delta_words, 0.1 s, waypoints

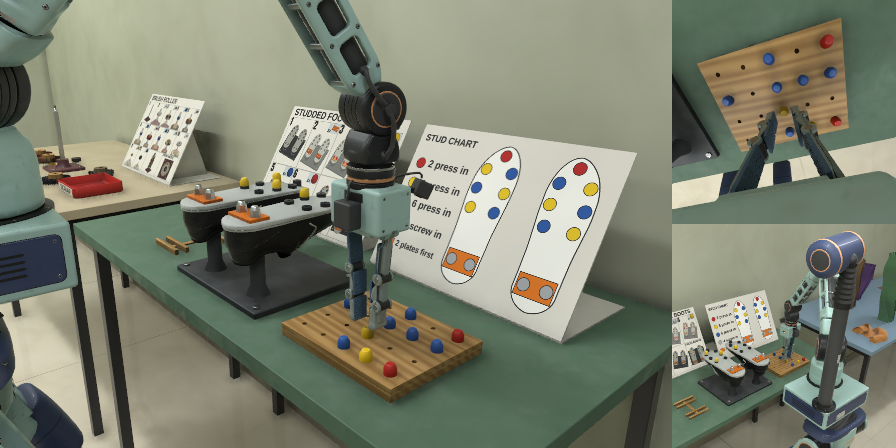R 44 353 729, 0 100 0, 64 0 -76, 27. Base. Camera 404, 0 30 95, 100 0 0

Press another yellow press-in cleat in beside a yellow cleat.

R right 1 down 17 away 1 tipaway 0 close 1 B500501500
